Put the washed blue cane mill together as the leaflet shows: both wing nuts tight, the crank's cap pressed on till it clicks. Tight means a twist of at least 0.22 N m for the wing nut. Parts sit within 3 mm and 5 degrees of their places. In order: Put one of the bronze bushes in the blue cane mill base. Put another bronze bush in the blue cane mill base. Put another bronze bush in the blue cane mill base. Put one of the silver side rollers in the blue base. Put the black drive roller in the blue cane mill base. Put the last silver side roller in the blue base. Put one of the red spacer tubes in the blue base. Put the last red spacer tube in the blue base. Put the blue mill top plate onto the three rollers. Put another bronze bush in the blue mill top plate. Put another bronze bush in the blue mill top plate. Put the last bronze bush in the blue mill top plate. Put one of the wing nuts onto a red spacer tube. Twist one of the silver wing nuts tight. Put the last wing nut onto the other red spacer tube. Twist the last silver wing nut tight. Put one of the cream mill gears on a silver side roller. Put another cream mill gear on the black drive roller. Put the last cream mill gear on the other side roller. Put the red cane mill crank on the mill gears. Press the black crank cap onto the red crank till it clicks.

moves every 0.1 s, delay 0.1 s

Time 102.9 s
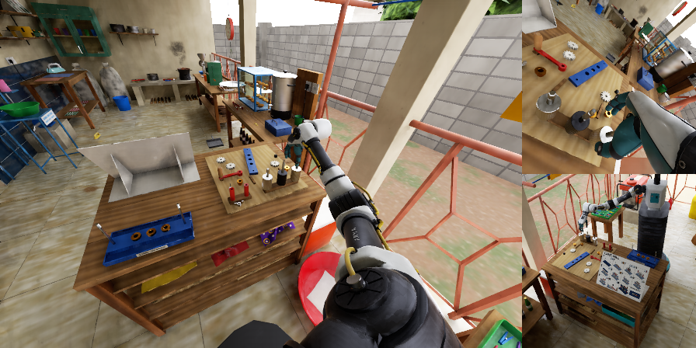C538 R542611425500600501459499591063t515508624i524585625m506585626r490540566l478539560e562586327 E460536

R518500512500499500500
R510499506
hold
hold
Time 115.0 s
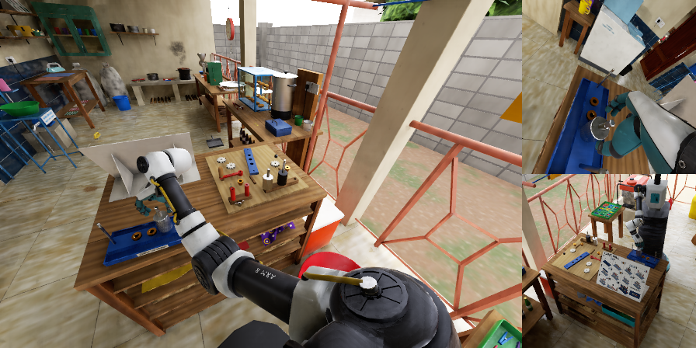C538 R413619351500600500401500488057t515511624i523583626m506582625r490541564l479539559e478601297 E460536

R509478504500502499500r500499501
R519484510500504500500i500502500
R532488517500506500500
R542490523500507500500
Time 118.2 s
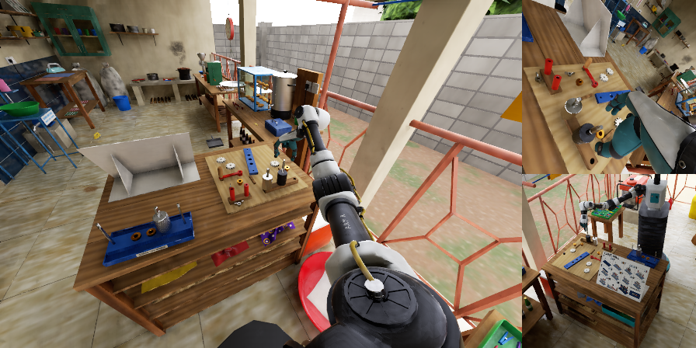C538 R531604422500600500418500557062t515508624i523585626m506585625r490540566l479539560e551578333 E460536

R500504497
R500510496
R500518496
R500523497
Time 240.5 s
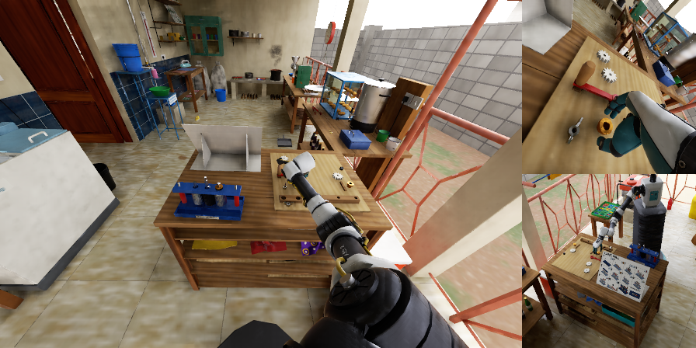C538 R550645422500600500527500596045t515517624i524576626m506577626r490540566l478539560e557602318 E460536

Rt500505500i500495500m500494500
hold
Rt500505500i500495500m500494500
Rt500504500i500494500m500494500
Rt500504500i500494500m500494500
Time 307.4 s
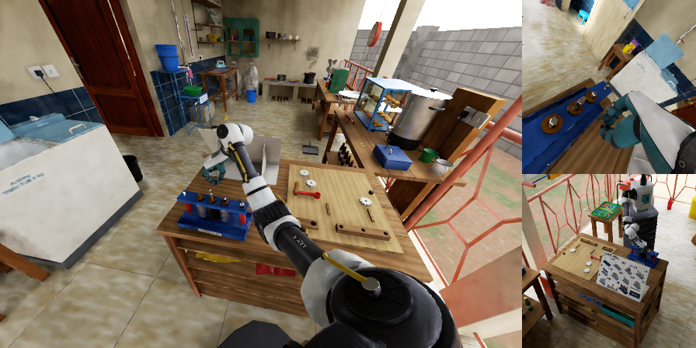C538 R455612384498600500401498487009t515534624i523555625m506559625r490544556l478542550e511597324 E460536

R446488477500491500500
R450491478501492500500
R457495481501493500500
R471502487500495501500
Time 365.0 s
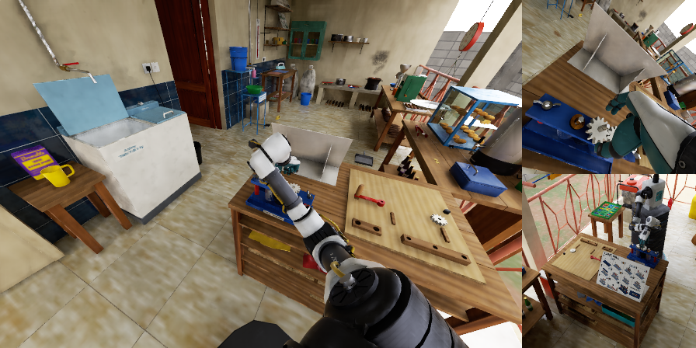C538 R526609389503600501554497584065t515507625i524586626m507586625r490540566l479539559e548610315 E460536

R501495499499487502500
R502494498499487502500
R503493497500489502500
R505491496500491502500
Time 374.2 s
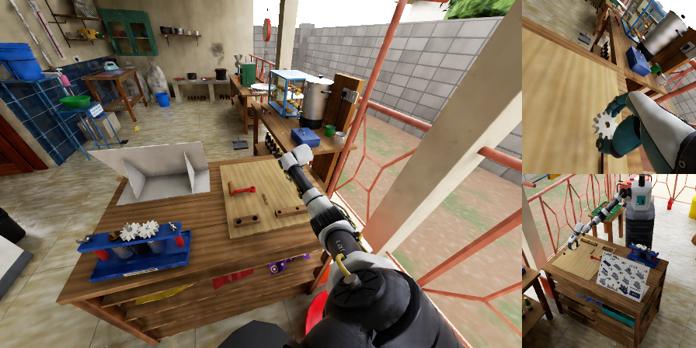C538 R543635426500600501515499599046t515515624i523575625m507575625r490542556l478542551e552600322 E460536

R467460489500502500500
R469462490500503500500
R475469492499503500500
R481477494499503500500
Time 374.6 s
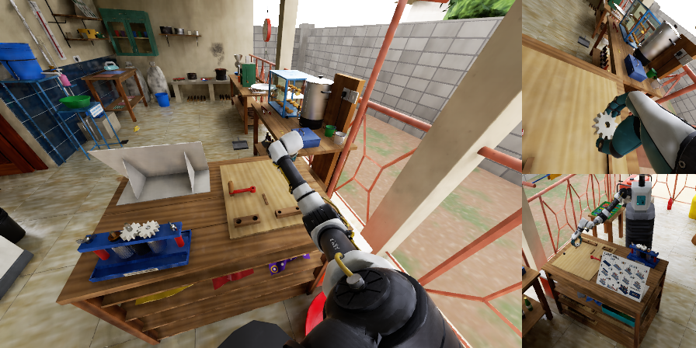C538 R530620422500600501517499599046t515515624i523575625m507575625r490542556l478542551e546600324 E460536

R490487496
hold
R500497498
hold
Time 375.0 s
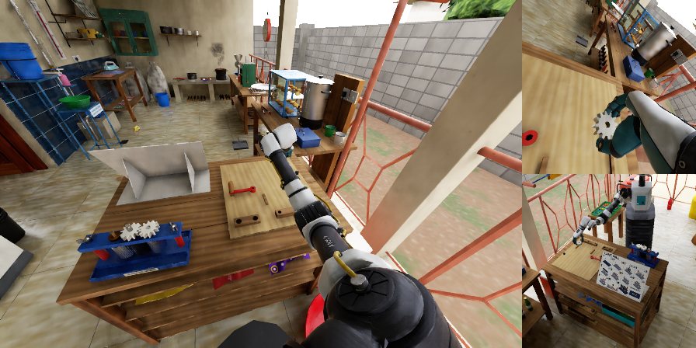C538 R525614421500600500520500598046t515515624i523575625m507575625r490542556l478542551e541599325 E460536

hold
B499501502
B498502510
B496504521
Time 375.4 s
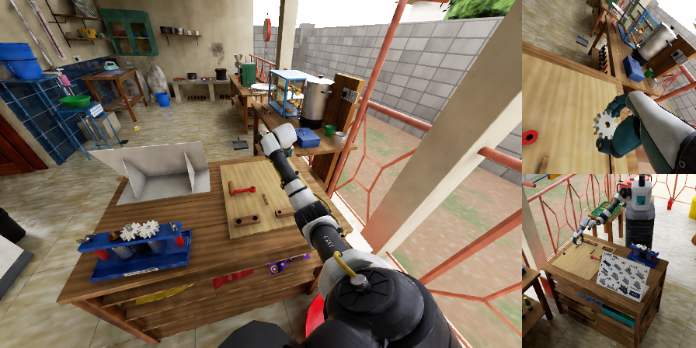C538 R525614421500600500520500598046t515515624i523575625m507575625r490542556l478542551e540598325 E460536

B493507533
B490510544
B488511553
B486512561
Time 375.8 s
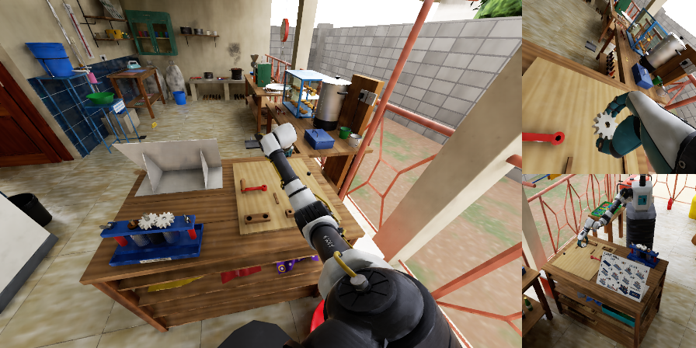C538 R525614420500600500520500598046t515515624i523575625m507575625r490542556l478542551e540598325 E460536

B485514567
B484515573
B483515577
B482516580
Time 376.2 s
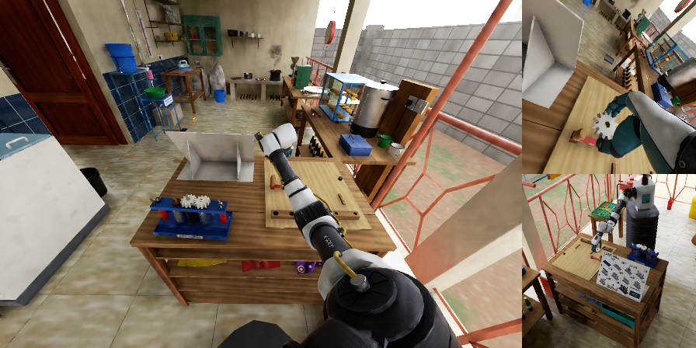C538 R525614421500600500520500598046t515515624i523575625m507575625r490542556l478542551e541598325 E460536

B482516579
R500498498501500500500 B483516578
B484515574
B485514568
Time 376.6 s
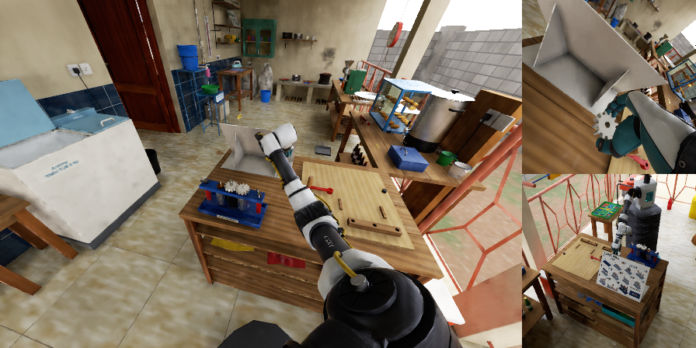C538 R525614421500600500520500598046t515515624i523575625m507575625r490542556l478542551e541599325 E460536

B486513561
R501498499 B488511553
B490509544
B493507534
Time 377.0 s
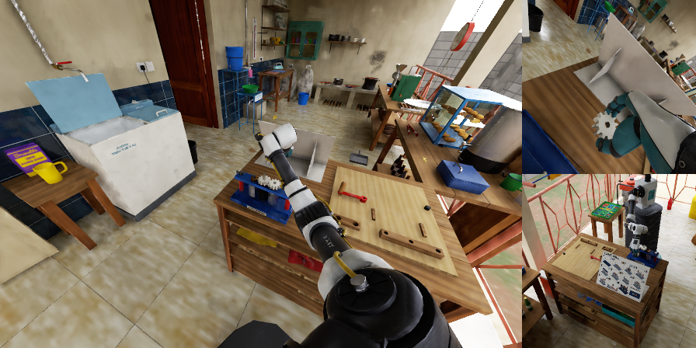C538 R525614421500600501520499598046t515515624i523575625m507575625r490542556l478542551e541599326 E460536

B495505523
B498502511
hold
hold
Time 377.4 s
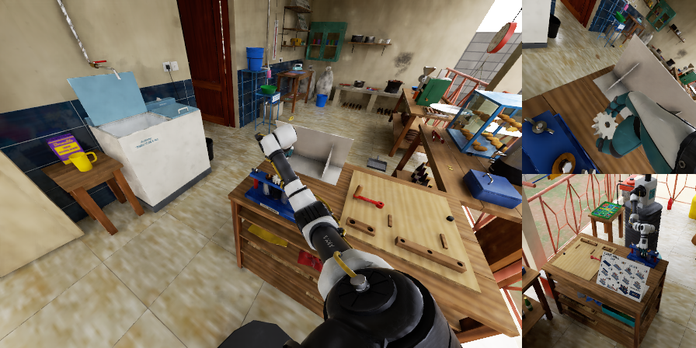C538 R525614421500600501520499598046t515515624i523575625m507575625r490542556l478542551e541599326 E460536

hold
hold
R493491488500502500500
R487486478500504500500
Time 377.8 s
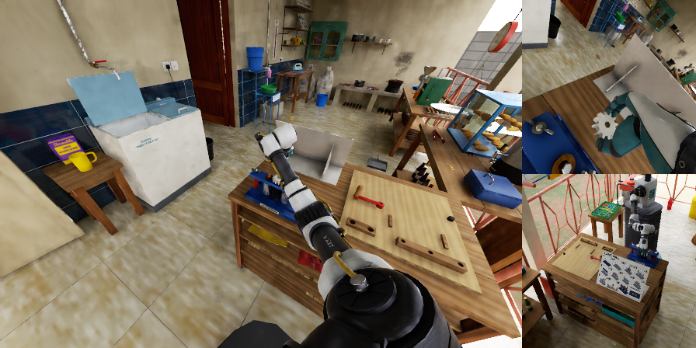C538 R525614421500600501520499598046t515515624i523575625m507575625r490542556l478542551e541599325 E460536

R479481468500505500500t500518497i501492499m498490498r500501500
R476480463500506500500
R478484466500506500500
R483491472
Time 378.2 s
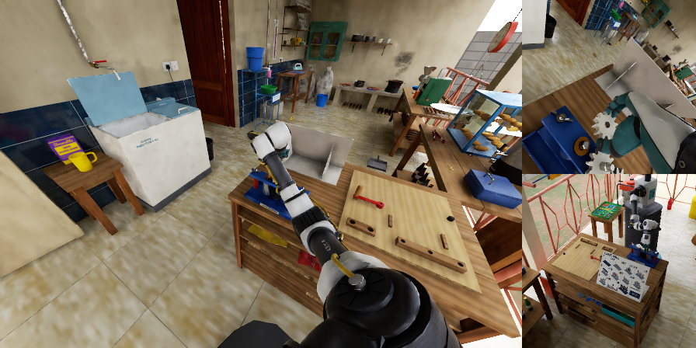C538 R518608411500600501526499597047t515514624i524575626m506576625r490543556l478542551e538603323 E460536

R489501482499502500500
R495508490
R498508496
hold
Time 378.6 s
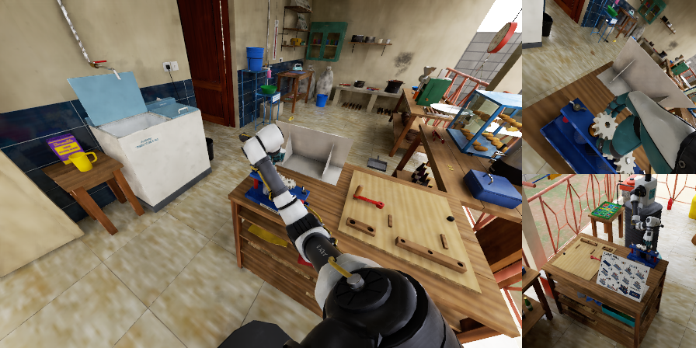C538 R513608403500600501530499595047t515514624i524575626m506576626r490543556l478542551e535606320 E460536

hold
hold
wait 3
R499498499
hold
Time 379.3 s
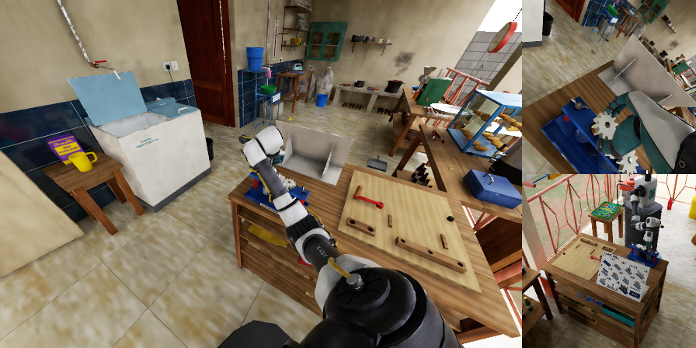C538 R513609403500600501530499596047t515514624i524575626m506576626r490543556l478542551e535607320 E460536

Rt502519497
hold
hold
R500501499501501500500
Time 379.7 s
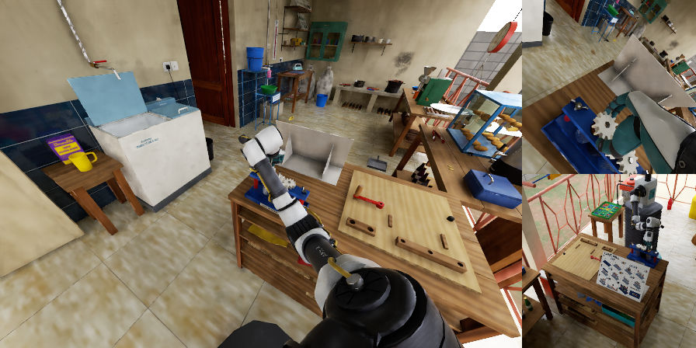C538 R513609403500600501530499596047t515514624i524576626m506576626r490543556l478542551e535607320 E460536

R500505499501502499500
R500507499
R500506499
R500505499
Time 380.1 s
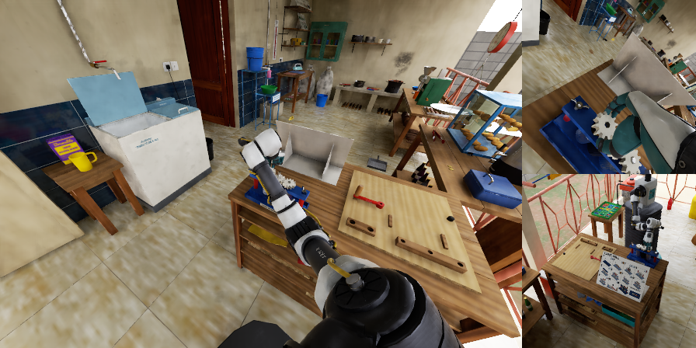C538 R513612403501600501531498595047t515514624i524576626m506576626r490543556l478542551e535608319 E460536

R500505499
R500507498
R500509498
hold
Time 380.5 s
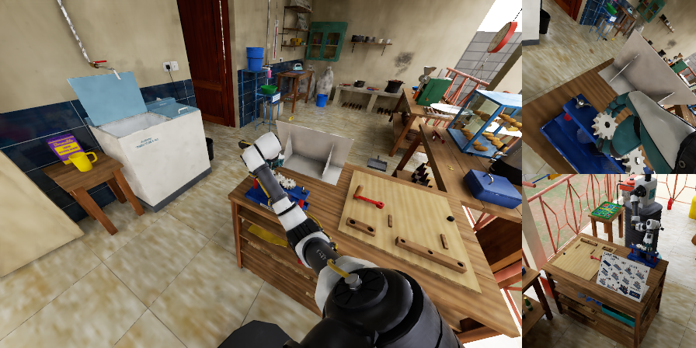C538 R513615403501600501531498595047t515514624i524576626m506576626r490543556l478542551e535609318 E460536

R500501499
hold
hold
Rt500509499i500496499m499495499
Rt501500500i500499500m500499500
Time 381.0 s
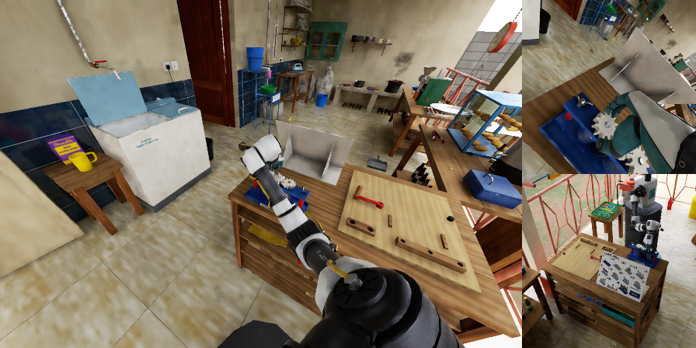C538 R513617403501600501531498595047t515514624i524576626m506576626r490543556l478542551e536610317 E460536

Rt500498500i500502500m500502500
Rt500496500i500505500m500504500
Rt500492500i500511500m500511500r500499502l500499501
Rt499493500i500511500m500511500r500498504l500500503
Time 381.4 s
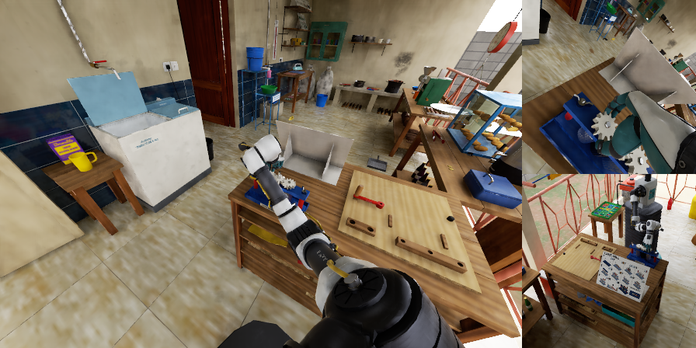C538 R513617403501600501531498595054t516511624i524579626m506579626r490543556l478542551e536610317 E460536

Rt500497500i500506500m500507500r500499503l500499504
Rt500501500i500501500m500501500r500499506
R499495499t500502500l501498505
R499490499i500499500r500499505l501498503
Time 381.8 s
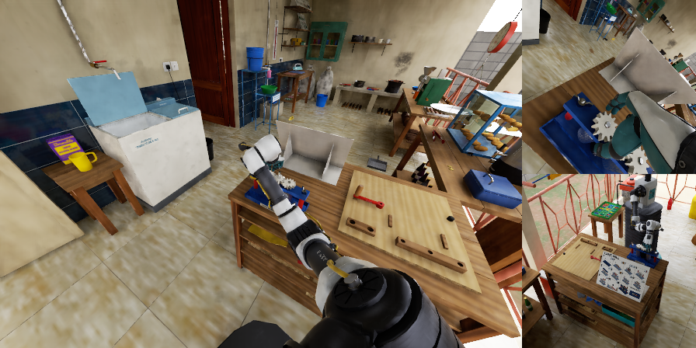C538 R513617403501600501531498595066t515506624i524587626m506587626r490541562l478541555e536610317 E460536

R499486498r500500502l501499503
R500485498m500500499r500500502
R500489498l500500501
R500493499
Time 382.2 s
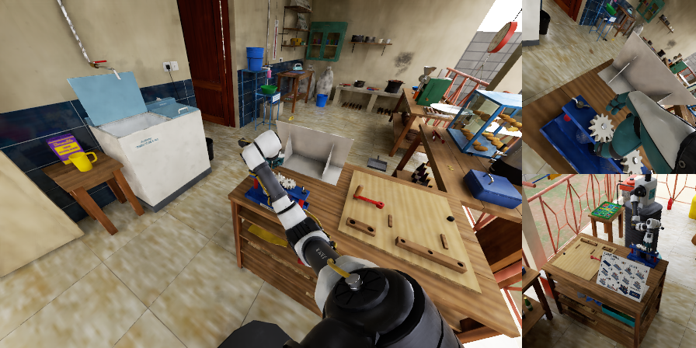C538 R513612403501600501531498595065t515507624i524587626m506586625r490540565l479539559e535608318 E460536

hold
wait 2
R500496498
R500490498e502492500
R500481498501500501500e501483499
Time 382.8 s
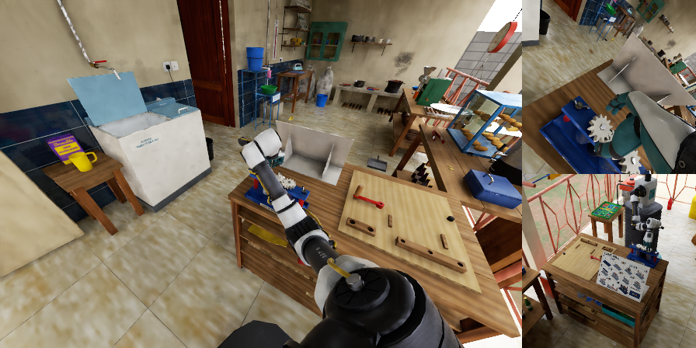C538 R513611403501600501531499595065t515507624i524587626m506586625r490540566l478539559e535608319 E460536

R500473499e500475499
R500471498e499473500
R499472498e498474500
R499475499e498475499
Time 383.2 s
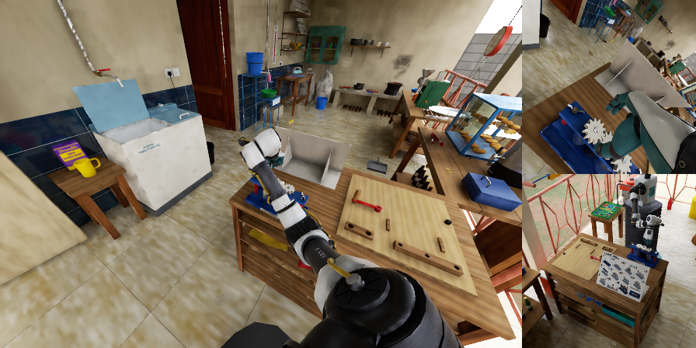C537 R512610405500600502531498595065t515507624i524587626m506586625r490540566l478539559e533607320 E460536

R500478499e500476498
R500478499e500476498
R500477498e500476498
R500477498e500476499
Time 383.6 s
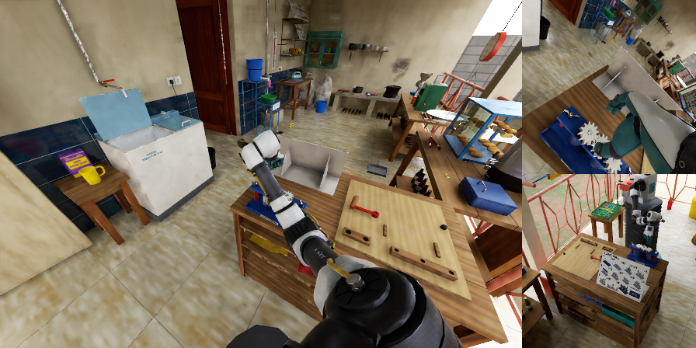C537 R510610407500600502531498595065t515507624i524587626m506586625r490540566l478539559e531607322 E460536

R500478498e500477499
R500482499e501479498
R500489499e502483497
hold
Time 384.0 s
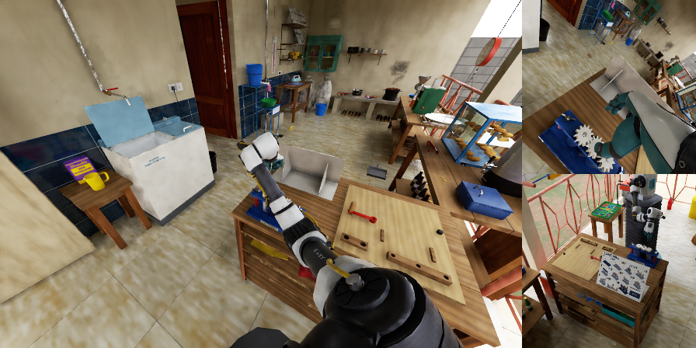C536 R509611408500600502531498595065t515507624i524587626m506586625r490540566l478539559e529607322 E460536

R499499498500500500500
hold
hold
hold
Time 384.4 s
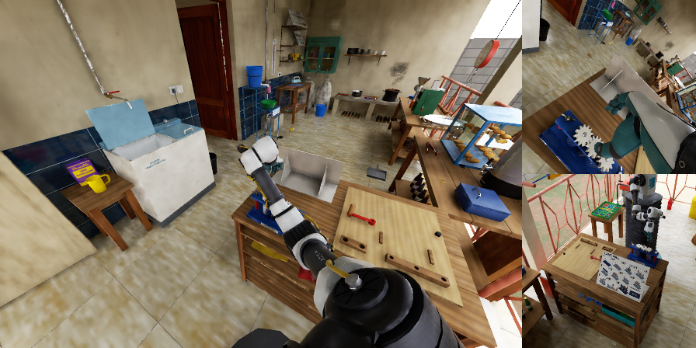C536 R509614408500600502531498595065t515507624i524587626m506586625r490540566l478539559e529608321 E460536

hold
Rt500498500i500503500m500501500r500499501
Rt500492501i499509501m499506501r500497512l501498505
Rt500485500i498514500m499513501r499507537l501501526
Rt500484498i498513499m498517500r497542554l497524546
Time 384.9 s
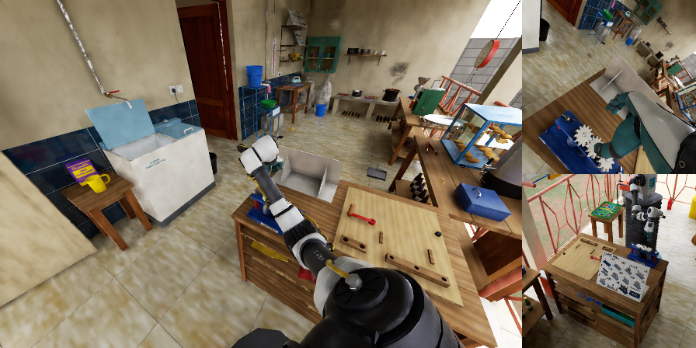C536 R509613408500600502531498595070t515505625i523590626m506588625r490539569l478538560e529608321 E460536

Rt500489498i498509498m498514499r498565542l492559539
Ri499505498r499559518l492563517
Rr500526502l496539499
Rt500499500r500511498l500514495
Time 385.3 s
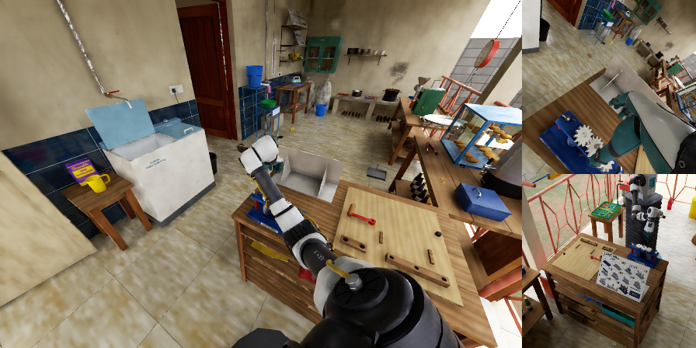C536 R509613408500600502531498595097t515488623i521604625m504606625r488596624l472588608e529608321 E460536

Ri500501500l501506497
R500498498500499500500t500505501i500492501m500493500r500498498l501499501
R498499495500495500500t500513501i500483501m500487500r500490499l500494503
R497500491500490500500t500514501m500487500r500489500
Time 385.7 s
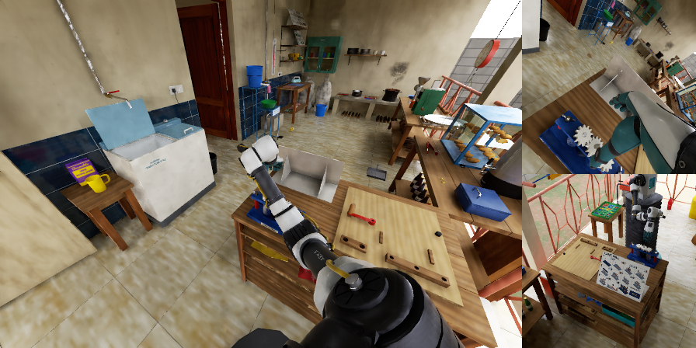C536 R509613408500600502531498595097t515488623i521604624m504605625r488605622l472603603e529608321 E460536

R495501487500485500500t500511500i500487500m500487500r500488500l500493503
R494502485500482499500t500506500i500486500m500487500r500488500l500493503
R493502484500480500500i500486500m500488500r500488500l500488503
R492502484500479500500t500504498i500489500m500488500r500488500l500484502
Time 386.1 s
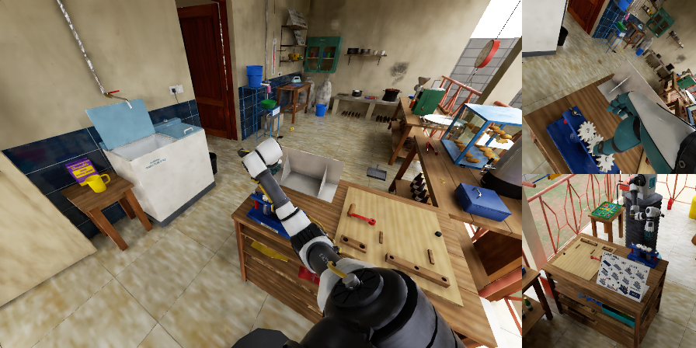C536 R507615404500600502513498599067t515505626i521584625m504588625r488589622l472593608e535610319 E460536

R492502484499479500500t500510499i500495500m500489500r500488500
R492503484499479500500t500512500i500497500m500495500r500495500l500492499
R492503484500479501500t500513500m500496500r500495500l500498499
R493503484500479501500t500502500i500498500m500499500l500498500
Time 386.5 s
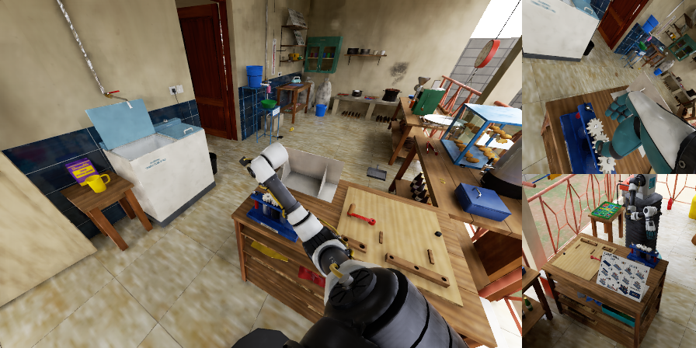C536 R504616398500600501484499599047t515512624i521573625m504574625r488575622l472577610e545611317 E460536

R493502483500479500500t500506500i500495500m500496500
R493502484500480500500t500501500i500501500m501500500
R492503484500480500500t500508500i500498500m500498500
R492503484499479501500t500502500i500503500m500501500
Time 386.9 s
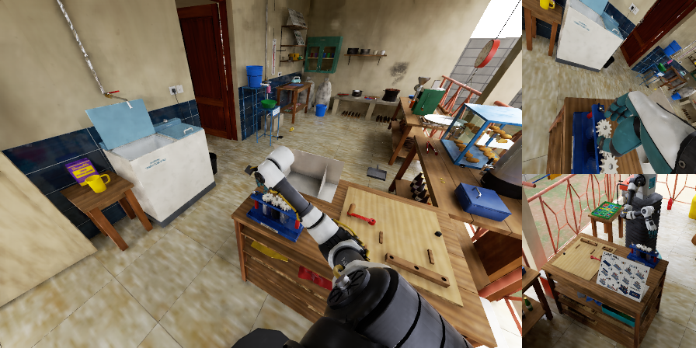C536 R501618392500600501457499590037t515519624i521570625m504572625r488573622l472575610e556609315 E460536

R492503484499479500500t500504500i500498500m500499500
R492502484500480500500t500499500i500502500m500501500
R492502484500480501500
R493502485500481500500
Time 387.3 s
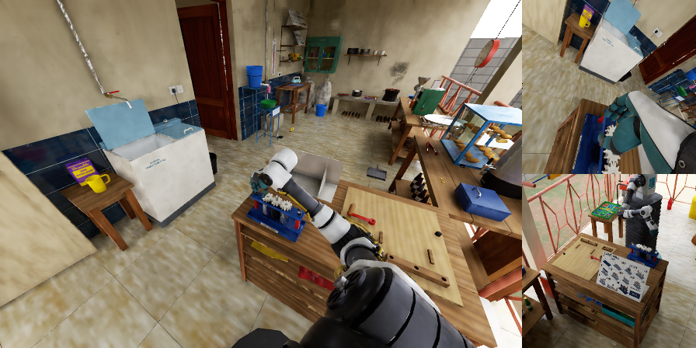C536 R498620386500600501433499574034t515523624i521570625m504572625r488573622l472575610e563605315 E460536

R494502488500484500500
R494501490499488500500
R496500494499493500500
hold
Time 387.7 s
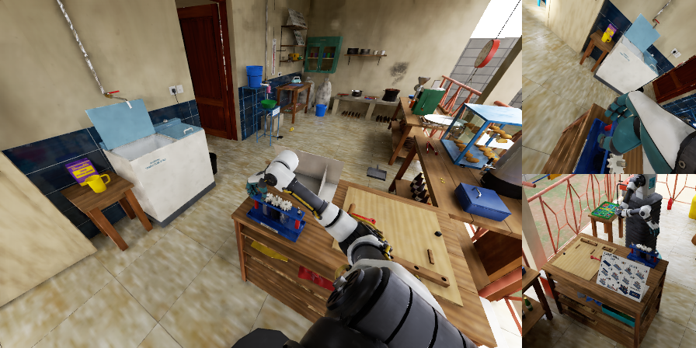C536 R496621382500600501418500558036t515522624i521572625m504573625r488573622l472575610e567603315 E460536

hold
hold
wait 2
B503494498
B508484493
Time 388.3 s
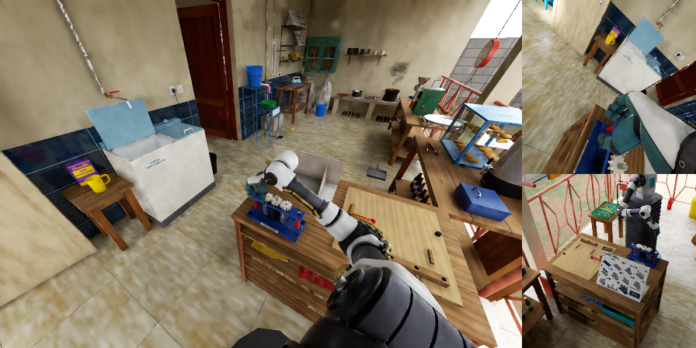C536 R495622381500600500417500555036t515522624i521572625m504573625r488573622l472575610e567602315 E460536

B513472488
B518462484
B522453480
B524447477
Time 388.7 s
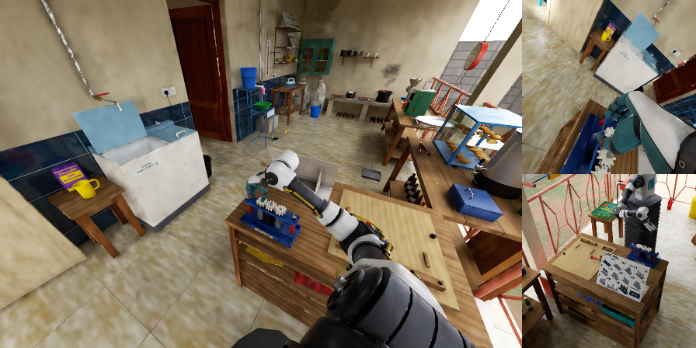C536 R496621382500600500417500556036t515522624i521572625m504573625r488573622l472575610e569602317 E460536

B526443475
B527441474
B526443475
B525446477
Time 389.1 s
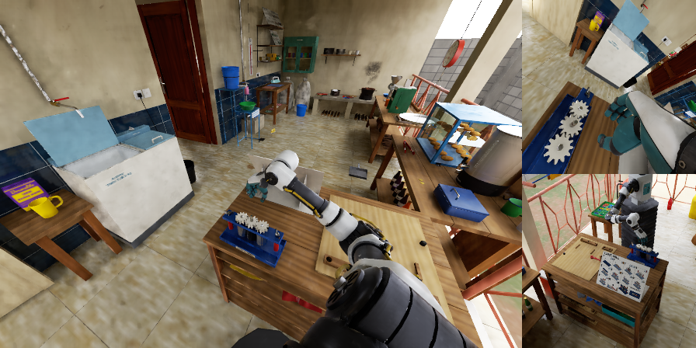C536 R496622381500600500417500556036t515522624i521572625m504573625r488573622l472575610e567602314 E460536

B522452479
B518460482
B514470487
B509482492
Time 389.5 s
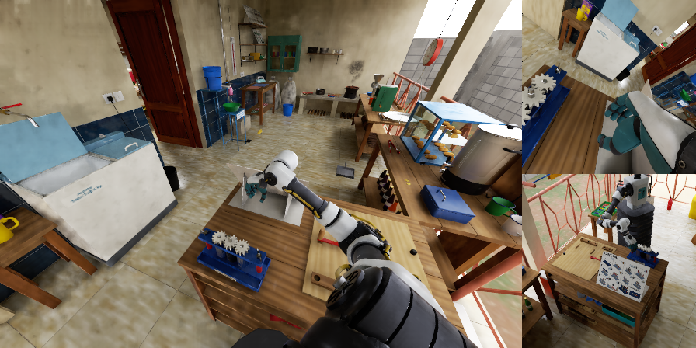C536 R495622380500600500417500556036t515522624i521572625m504573625r488573622l472575610e566602313 E460536

hold
hold
hold
hold
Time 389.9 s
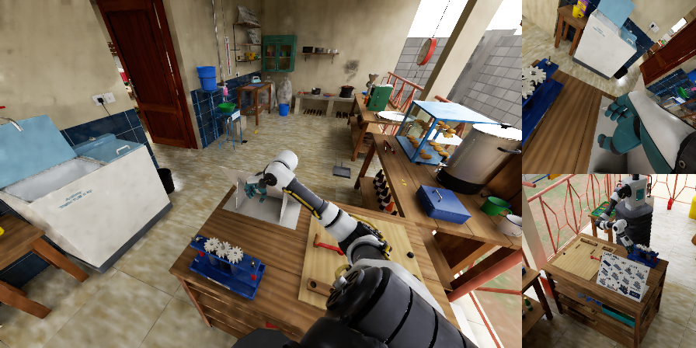C536 R495621380500600500417500556036t515522624i521572625m504573625r488573622l472575610e566603314 E460536

hold
hold
hold
hold
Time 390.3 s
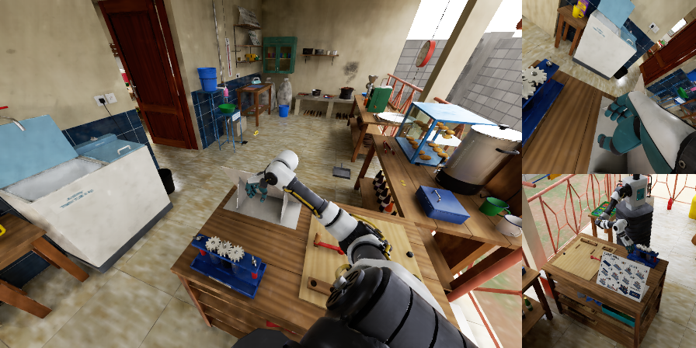C536 R495622381500600500417500556036t515522624i521572625m504573625r488573622l472575610e567602315 E460536

hold
hold
hold
R504502499500495500500
